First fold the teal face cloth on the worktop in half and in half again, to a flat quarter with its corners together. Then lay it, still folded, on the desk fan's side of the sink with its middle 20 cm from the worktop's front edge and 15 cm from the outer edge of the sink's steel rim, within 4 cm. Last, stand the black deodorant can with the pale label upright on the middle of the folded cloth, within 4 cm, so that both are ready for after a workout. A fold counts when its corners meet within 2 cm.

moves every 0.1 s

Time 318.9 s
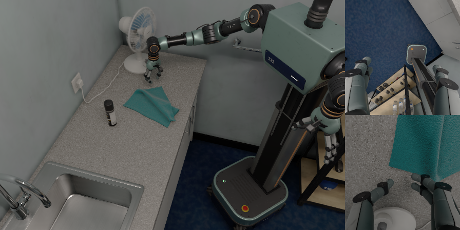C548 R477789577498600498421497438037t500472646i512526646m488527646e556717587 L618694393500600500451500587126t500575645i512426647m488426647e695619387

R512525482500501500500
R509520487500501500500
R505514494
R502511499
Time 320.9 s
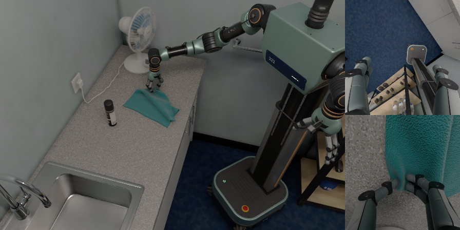C548 R477800570498600499420498439014t500482645i512515646m488513647e555723578 L618694392500600500451500587126t500575645i512426647m488426647e695619387

R498504498t500505500i500495500m500495500
Rt500504500i500496500m500496500
R500502499t500504500i500496500m500496500
R499493498500500501500t500504500i500496500m500496500
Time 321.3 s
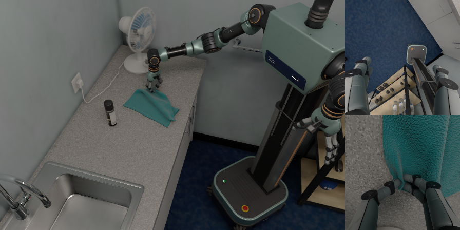C548 R476800569498600499420498439005t500487645i512510646m488508646e554723577 L618694392500600500451500587126t500575645i512426647m488426647e695619387

R496481496500500503500t500504500i500496500m500495500
R490469492501500505500t500505500i500496500m500495500
R484463486501500507500t500506500i500495500m500494500
R476466479502500509500t500502499i500495500m500493499
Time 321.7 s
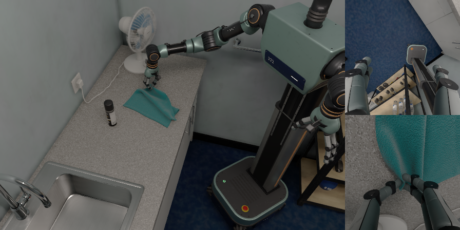C548 R471789565491600500421493439001t500489647i512507647m488507648e555722580 L618694393500600500451500587126t500575645i512426647m488426647e695619387

R470475475503500510500i500494499
R468491473502500511500t500510496i500494497m500491496
R468504473502500510500t500523489i500486492m500483491
R475510479502500508500t500533481i500478487m500475485
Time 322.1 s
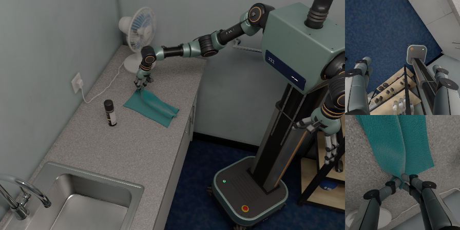C548 R457784554476597504423483439000t500489646i512505647m488505648e549723568 L618694393500600500451500587126t500575645i512426647m488426647e695619387

R484509486502500506500t500535478i500475485m500472483
R493505494
R499500499500500502500
hold
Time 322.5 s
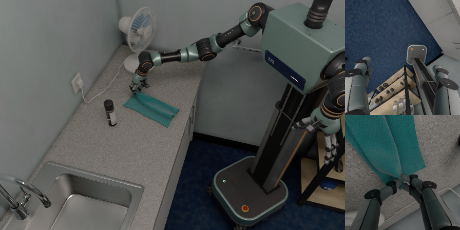C548 R452787550471596505424480439000t500490646i512504647m488505648e547723562 L618694393500600500451500587126t500575645i512426647m488426647e696620387

hold
R501500500
hold
hold
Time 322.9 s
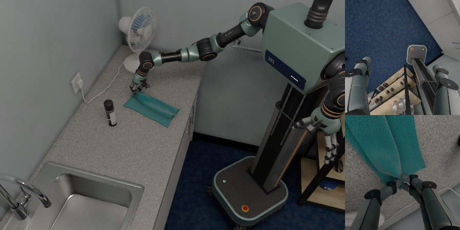C548 R452787550470595505424480439000t500490646i512504647m488505648e547723562 L618694393500600500451500587126t500575645i512426647m488426647e696620387

R501500501
hold
R501499501
hold
hold
